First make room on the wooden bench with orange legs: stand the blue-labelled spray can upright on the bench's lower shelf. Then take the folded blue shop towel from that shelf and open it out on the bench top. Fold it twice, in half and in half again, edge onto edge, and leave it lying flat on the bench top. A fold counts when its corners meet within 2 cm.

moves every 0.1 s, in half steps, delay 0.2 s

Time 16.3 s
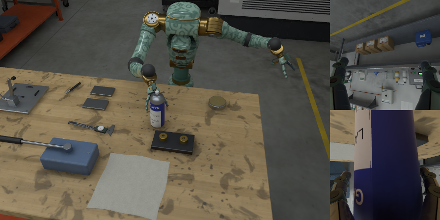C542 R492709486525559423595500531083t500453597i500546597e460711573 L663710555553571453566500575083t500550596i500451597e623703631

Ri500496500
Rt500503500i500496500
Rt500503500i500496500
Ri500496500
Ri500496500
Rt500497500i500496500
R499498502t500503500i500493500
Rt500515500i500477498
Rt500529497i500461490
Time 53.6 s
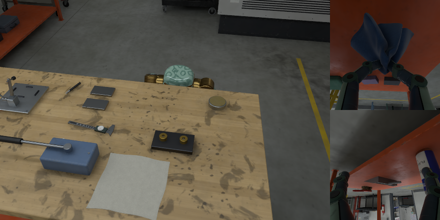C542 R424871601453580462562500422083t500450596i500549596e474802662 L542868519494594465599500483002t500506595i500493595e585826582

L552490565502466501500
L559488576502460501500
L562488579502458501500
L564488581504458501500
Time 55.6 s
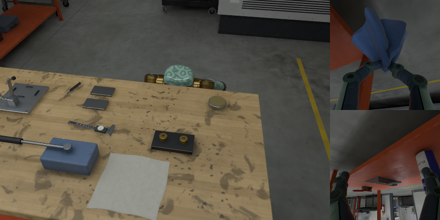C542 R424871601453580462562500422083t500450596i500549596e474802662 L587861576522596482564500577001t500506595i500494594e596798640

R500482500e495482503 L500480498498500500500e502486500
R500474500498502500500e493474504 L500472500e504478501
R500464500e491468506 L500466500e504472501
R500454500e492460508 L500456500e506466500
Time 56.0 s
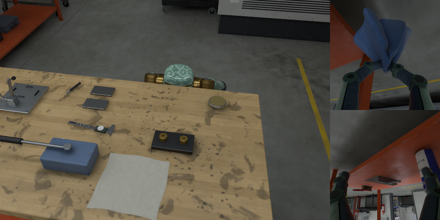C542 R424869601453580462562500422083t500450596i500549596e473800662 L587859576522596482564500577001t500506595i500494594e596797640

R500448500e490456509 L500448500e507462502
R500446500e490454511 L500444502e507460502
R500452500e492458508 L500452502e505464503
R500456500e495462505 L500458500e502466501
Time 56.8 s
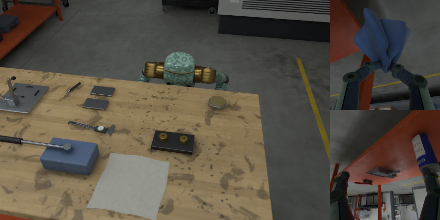C542 R424849601453580462562499421083t500450596i500549596e470783665 L587839575522596481564500577001t500506595i500494594e598782641

R500454500e495460505 L500454500e502462501
R500454502e495458505 L500454500e504462501
R500454502e493458506 L500454500e504462501
R500454500e493458506 L500454502e502462501
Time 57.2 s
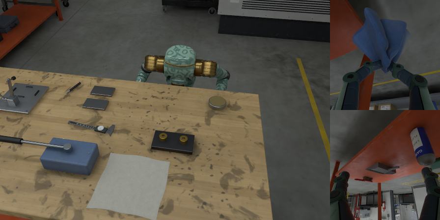C542 R424839601453580462562499421083t500450596i500549596e469774666 L587829576522596482564500577001t500506595i500494594e599774641

R500454500e495460505 L500454500e502462501
R500454500e495460505 L500456500e502462501
R500456502e495460505 L500456500e502462501
R500458502e497460503 L500458502e502462501
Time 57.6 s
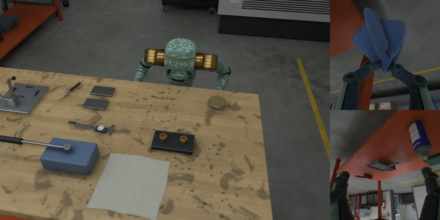C542 R424829601453580462562499421083t500450596i500549596e468765667 L587820576522596482564500577001t500506595i500494594e599766641

R500456502e495460503 L500456502e504462501
R500458500e495462503 L500458500e504464499
R500460500e495462503 L500460500e502464500
R500460500e495460503 L500460500e502462500
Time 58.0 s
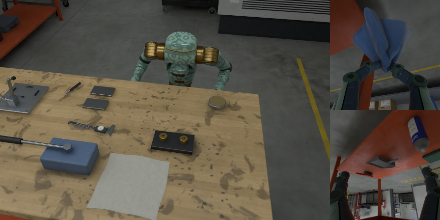C542 R424820601453580462562499421083t500450596i500549596e467756668 L587810576522596482564500577001t500506595i500494594e600758641

R500456502e495458503 L500456502e504460499
R500458502e495458503 L500458502e504460499
R500464502e496462501 L500464502e502462500
R500474500e498468499 L500472500e501468498
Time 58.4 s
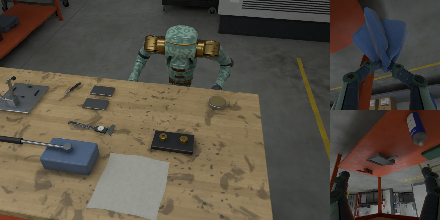C542 R424811601453580462562499421083t500450596i500549596e465748669 L587801576522596482564500577001t500506595i500494594e601749641

R500482500e496480499 L500482500e501480498
Re494490500 Le501492498
R500496500502500500500
R500498500
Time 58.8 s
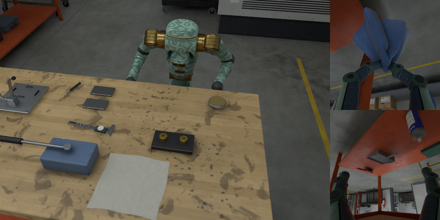C542 R424806601453580462562499421083t500450596i500549596e465741669 L587796576522596482564500577001t500506595i500494594e601743641

hold
hold
hold
R500494500 L500494500
R500486500e500488502 L500486500e504488499
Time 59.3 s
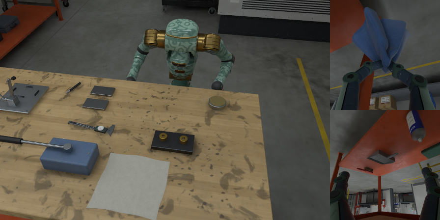C542 R424805601453580463562500421083t500450596i500549596e464740669 L587796576522596482564500577001t500506595i500494594e601743641

R500476500e498476500 L500476500e503476497
R500468500e496468501 L502470501e504468499
R500462500498500500500e495462503 L502462500e504464499
R500454500e495456505 L500452500e504460499
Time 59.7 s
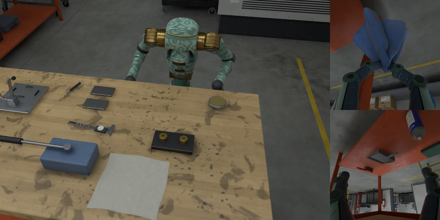C542 R424802601453580463562500421083t500450596i500549596e464738669 L587793576522596482564500577001t500506595i500494594e602740641

R500446500e493452506 L500444500e506458499
R500448500e493454506 L500448502e504458499
R500454502e497458503 L500456500e502460500
R500454500e497458503 L500456500e502460500
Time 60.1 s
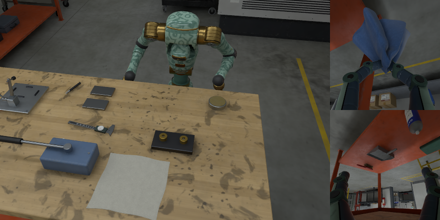C542 R424793601453580462562499421083t500450596i500549596e462729670 L587783576522596482564500577001t500506595i500494594e603732640

R500458500e496460501 L500458500e502460500
R500458500e498460500 L500458500e502460500
R500456500e499458502 L500456500e502460500
R500454500e497458503 L500454500e502458500
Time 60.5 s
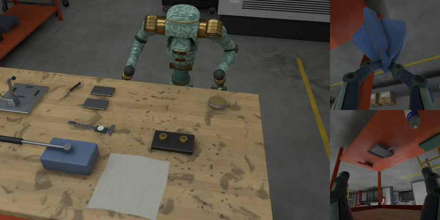C542 R424783601453580462562499421083t500450596i500549596e461720671 L587773576522596482564500577001t500506595i500494594e603723640

R502458500e496458501 L500458500e502458500
R502458500e498458500 L500458500e502458500
R500456500e499458502 L500454500e502458500
R499454502e497456503 L500454502e502458500
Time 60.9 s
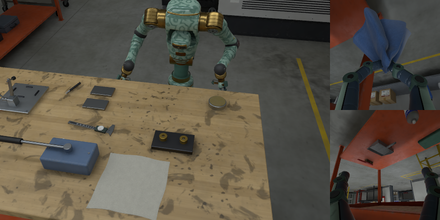C542 R424775601453580462562499421083t500450596i500549596e461711671 L587765576522596482564500577001t500506595i500494594e604714640

R500458502e499458502 L500458500e502460500
R500458500e498460500 L500458500e502460500
R500456500e498460500 L500458500e502460500
R500456500e496458501 L500458500e502460500
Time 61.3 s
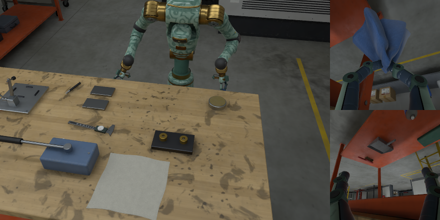C542 R424764601453580462562499421083t500450596i500549596e460701671 L587755576522596482564500577001t500506595i500494594e604705640

R500460500e498460500 L500458500e502460500
R500462500e498460500 L500460500e502460500
R500460500e498460500 L500460502e502460500
R500460500e498460500 L502460501e502460500
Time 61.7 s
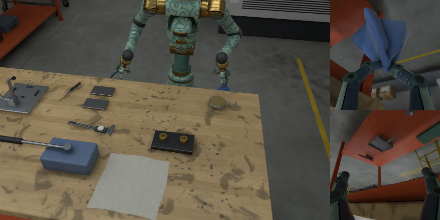C542 R424755601453580462562499421083t500450596i500549596e460693672 L587745576522596482564500577001t500506595i500494594e605696640

R500458500e498460500 L502458500e502460500
R502458500e498460500 L500460500e501460498
R502462500e498460499 L500464500e501460498
R500470500e499464496 L500470500e501460498
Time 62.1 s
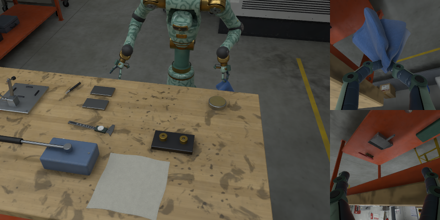C542 R424747601453580462562499421083t500450596i500549596e459684672 L587737576522596482564500577001t500506595i500494594e605688640

R500478500e499472496 L500476500e501470498
R500488500502500500500e498484499 L500486500e501484498
R500494500
hold
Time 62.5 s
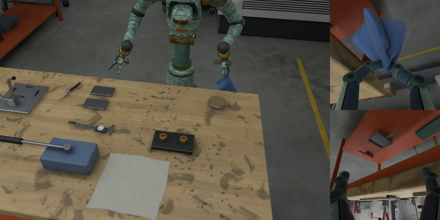C542 R424740601453580462562499421083t500450596i500549596e459676671 L587730576522596482564500577001t500506595i500494594e605680639

hold
hold
E500501
E504511
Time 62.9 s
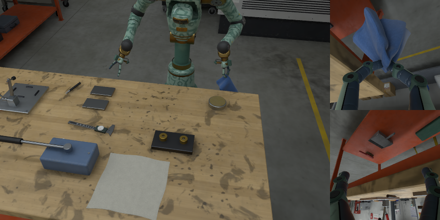C542 R424740601453580463562500421083t500450596i500549596e459676671 L587730576522596482564500577001t500506595i500494594e605679639

E512529
E517542
E515538
hold
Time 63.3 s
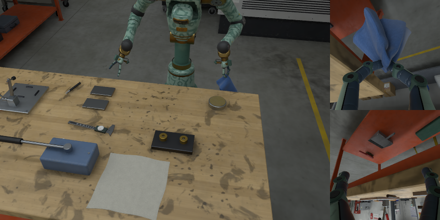C542 R424740601453580463562500421083t500450596i500549596e459676671 L587730576522596482564500577001t500506595i500494594e606679639

hold
hold
hold
hold
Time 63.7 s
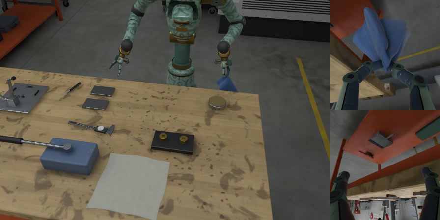C542 R424740601453580463562500421083t500450596i500549596e459676671 L587730576522596482564500577001t500506595i500494594e606679639

hold
R500498500t500501500i500499500 L502498500502500502500
R506490499503496495500t500510500i500487500 L506488499507502507500
R511480496509492492500t500512500 L511472496513506514500
R521466494515486485500t500511500i500488500 L521452494522512522500
R531454492523482480500t500508500i500489500 L527434493532514531500
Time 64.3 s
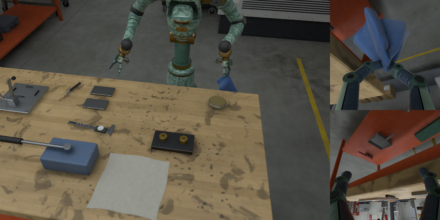C542 R425738601455582463563500423076t500456597i500543597e458675671 L588728576518597485565500576001t500506595i500494594e607678639

R539446489526478475500t500506500i500488500 L525424491537514534500
R540444486528476474500t500505500i500488500 L513426492533512533500e542470452
R540444486526476475500t500505500i500488500 L484438491523500524500e538470450
R541446482524476477500t500507500i500488500 L455452490513488514500e532472445
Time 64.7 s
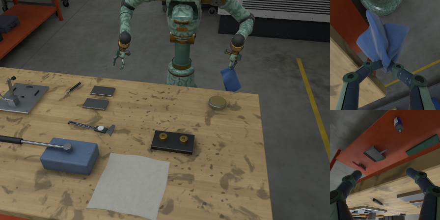C542 R432729600473593473574502432051t500467597i500529597e445666670 L593714575496600507572499569001t500506595i500494594e616673632

R544452472517472483500t500508500i500495500 L429464489505478505500e525478438
R545460457508468490500t500508500i500495500 L410472488500470500500e511492429
R546468443499466496500t500511500i500496500 L404474489497466496500e494510422
R549474434494466501500t500504499i500492498 L404476489497466496500e478524417
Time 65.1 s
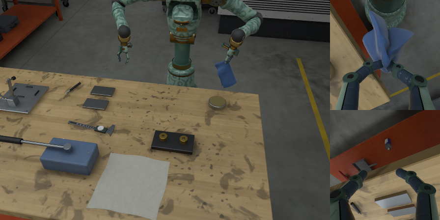C542 R442718595491598484586500449033t500475597i500518597e432659662 L581705572486598513565499576001t500506595i500494594e623667620

R550476432491466504500t500514496i500478491e490532435 L406476489497466496500e463532413
R548476432489464504500t500504499i500495499e503542438 L409476491497464494500e449536414
R546478439490466502500t500514495i500485493 L419482491497458494500e441536425
R541480446492472501500t500498502i500511504 L429488491497452496500e444530437
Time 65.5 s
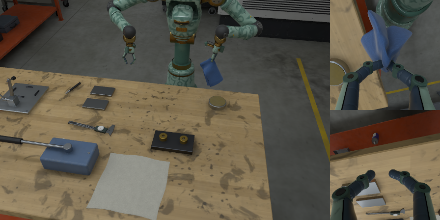C542 R452713580495597478596499472008t500486595i500505593e427662648 L561700569487599508543499590001t500506595i500494594e619671602

R530484464494480501500 L439494491500444498500e451518446
R517490481496488501500 L450498491502438498500e458508451
R507496493 L454502492502436498500e463502454
L454502492502436498500e461498454
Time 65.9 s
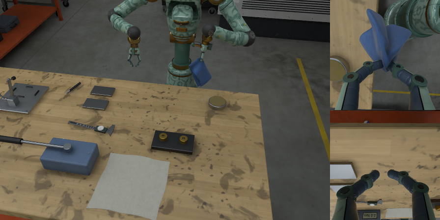C542 R460709570498596473600499491012t500487596i500510596e429670637 L546698566488599502507499600001t500506595i500494594e608677587

L453502490502436498500e457496455
L453502490501436496500e455494455
L454502492501436496500e455490455
L454502492502436498500e455486455
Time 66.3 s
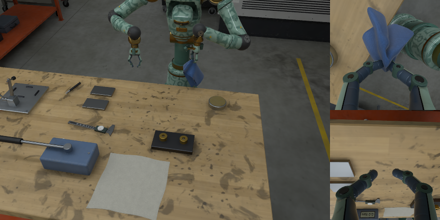C542 R460709569498596472600499492017t500486597i500514597e430670636 L536699564490600498461498592001t500506595i500494594e599677578

L453502490502436498500e453484458
L453502490502438498500e447492467
L455502490502440498500e444506484
L457504486502442498500e444514496
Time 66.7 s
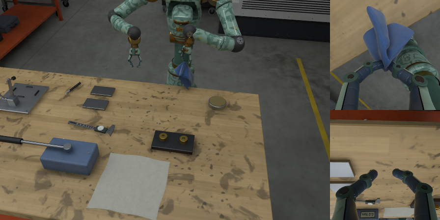C542 R460709569498596472600499492017t500486597i500514597e430670636 L526699561495600496423498564001t500506595i500494594e590675568

L463514476502454498500
L471526465502470498500
L477534451500484500500
L481540442
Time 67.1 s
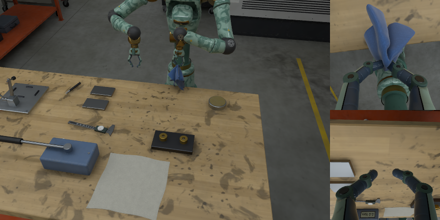C542 R460709569498596472600499492017t500486597i500514597e430670636 L517702557498600496405500531000t500506595i500494594e578676566

L485544440496500501500
L485546440492500501500
L485548440489500504500
L485548442487500505500
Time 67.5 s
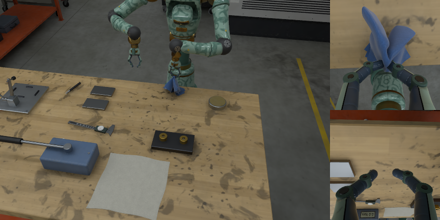C542 R460709569498596472600499492017t500486597i500514597e430670636 L512711544499600495404500527000t500506595i500494594e573676565

L485548444487500505500
L485546444485500505500
L486544446487502505500
L487542450489502504500
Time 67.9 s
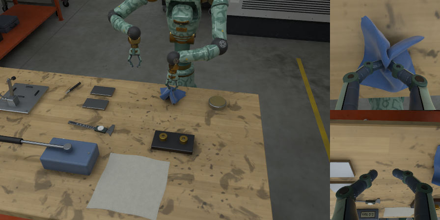C542 R460709569498596472600499492017t500486597i500514597e430670636 L509721532496599487404500527000t500506595i500494594e568676564

L490538457493500503500
L492530467494500501500
L496520478
L500510488
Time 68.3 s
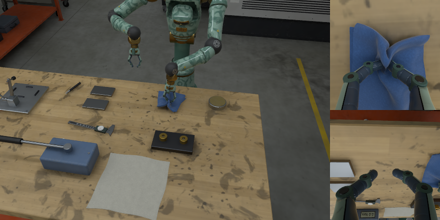C542 R460709569498596472600499492017t500486597i500514597e430670636 L505731520494598479404500528000t500506595i500494594e561676564

L501504496
hold
hold
hold
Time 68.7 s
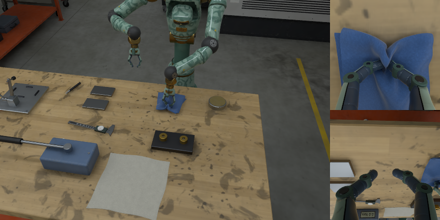C542 R460709569498596472600499492017t500486597i500514597e430670636 L505733517494597478404500528000t500506595i500494594e556675564

hold
hold
R505498503 L503498504
L505498503
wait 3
Lt500490495i500512494
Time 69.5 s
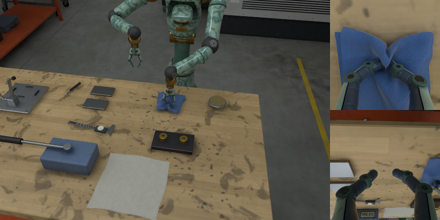C542 R460709570498596472600499492017t500486597i500514597e430670636 L505733518494597478404500528000t500506595i500494594e557675564

Lt500500499i500501499
Lt500512501i500489502
Lt500516501i500484503
Lt500515501i500484503
Lt500507500i500491501
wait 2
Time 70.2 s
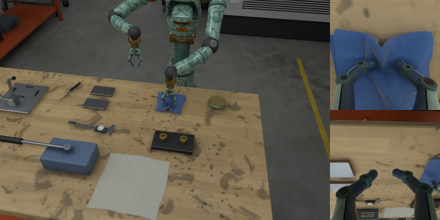C542 R460709570498596472600499492017t500486597i500514597e430670636 L505733518494597478404500528026t500520596i500482597e557675564

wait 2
R504500501 L503492504
R508502499 L503486504
R511504494500502502500 L503478506
R515506491502502502500 L505470505
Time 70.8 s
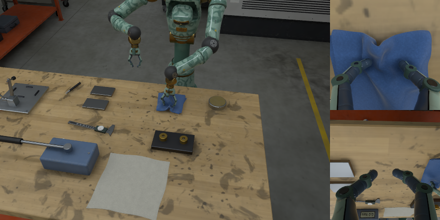C542 R460709570498596472600499492017t500486597i500514597e430670636 L505733518494597478404500528031t500522596i500479597e557675564

R521506490 L507466505502502500500
R524506489502502500500 L511466506502508500500
R530506488 L522470508502524498500
R540508484502502502500 L534474508503540493500
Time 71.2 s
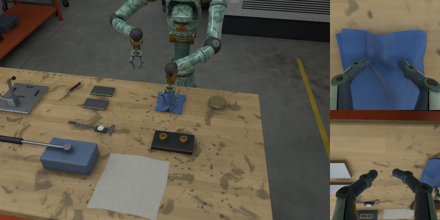C542 R463710568498596474600500491017t500486597i500514597e433674633 L506727518494597478404500528032t500522596i500479597e560675563

R548508483504502501500 L546478508506556491500e548482483
R552506482506502499500 L554480506508566490500e552476482
R552506484504502499500 L558482505508570490500e550476487
R554506484504502499500 L558482507508572488500e547478489
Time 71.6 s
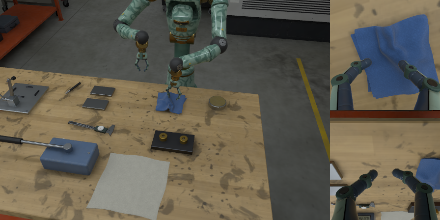C542 R471712564497597476599501489017t500486597i500514597e439681627 L512722520492598483416503554032t500522596i500479597e568673561

R554508484504502499500 L558484507508572488500e545478492
R554508482504502499500 L556482506506572491500e541476492
R552506482504502499500 L554482508506572491500
R552508482504502499500 L553484510506570489500
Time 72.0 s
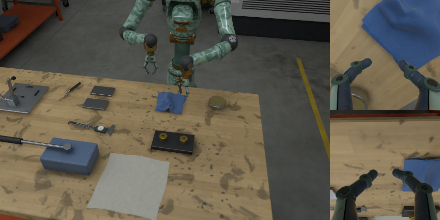C542 R482714560497598479599500488017t500486597i500514597e448687619 L524719521494600493455504589032t500522596i500479597e579668559

R550508483 L548490516500570492500
R545508481502502500500 L538492519493572495500
R543508480 L529498525487572498500
R541508478 L524500530486570501500
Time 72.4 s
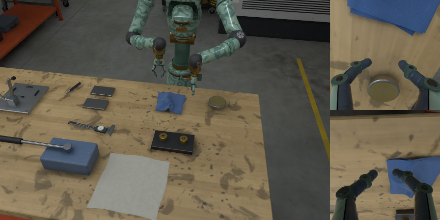C542 R493716556497598482599500487017t500486597i500514597e457690612 L535716523499600498506502600032t500522596i500479597e588663559

R541508478500502500500 L522502532484570503500
R541508480 L522502532482570503500
R541508480 L522504530482570503500e544482518
R539508479500502500500 L520504531482570503500
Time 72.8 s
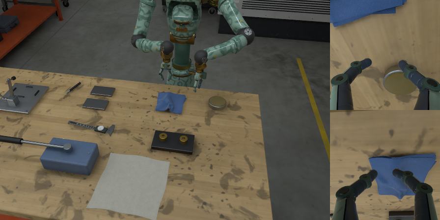C542 R502718552497598483599500486017t500486597i500514597e465691606 L540716528496599490550510586032t500522596i500479597e598661562

R539508479 L520502531482570503500
R539508479 L520502533484570503500
R539508481 L520502531484568501500
R535508481500502498500 L519502527484562503500
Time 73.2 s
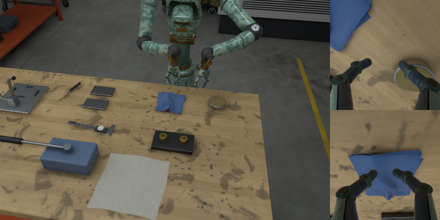C542 R512720546497599483599501484017t500486597i500514597e472691600 L546717535484597481588522541032t500522596i500479597e608658567

R526504487 L514502522488548502500
R515502493 L509500515492530501500
R506500497 L501500508496514501500
L499498504
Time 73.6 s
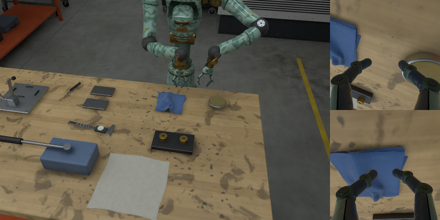C542 R519722542497599483599500483017t500486597i500514597e479690596 L550717540474594480596526496032t500522596i500479597e615654572

L498498502
L498498502500500498500
hold
hold
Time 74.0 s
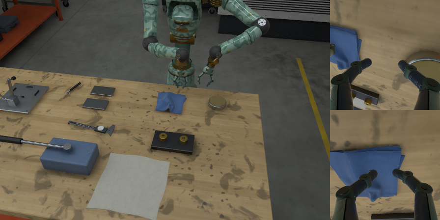C542 R520722541497599483599500483017t500486597i500514597e480690596 L550717541472594480596526490032t500522596i500479597e616654573

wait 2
L496498503
R496500503
L496498503
R496498503
hold
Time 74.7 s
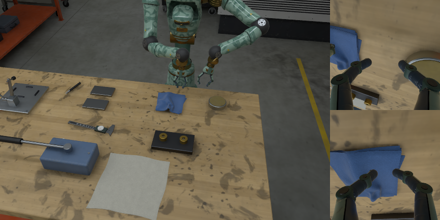C542 R520723541497599483599500483017t500486597i500514597e480690596 L550717541473594480596525489032t500522596i500479597e615654573

hold
R500510500
R499524496
R501538494498500500500
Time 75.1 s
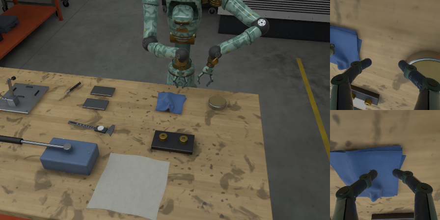C542 R520723541497599483599500483017t500486597i500514597e480690596 L550717541473594480596526489032t500522596i500479597e615654573

R502546491
R503542493
R501534496
R500522498
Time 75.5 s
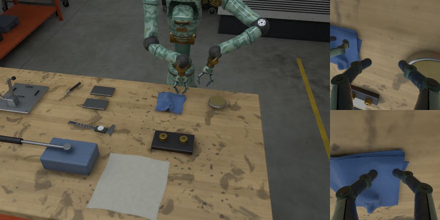C542 R520730540497598483599500483017t500486597i500514597e481690596 L550717541473594480596526489032t500522596i500479597e615654573

R498512500
hold
hold
R498504502i500501501
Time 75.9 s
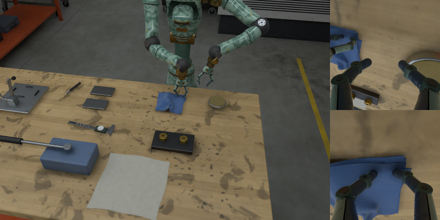C542 R521735539497598482599500483017t500486596i500514596e482690596 L550717541473594480596526489032t500522596i500479597e615654573

Rt500499500
Rt500505500i500497501
hold
Ri500496500
Rt500504500i500496500
Rt500505500i500496500
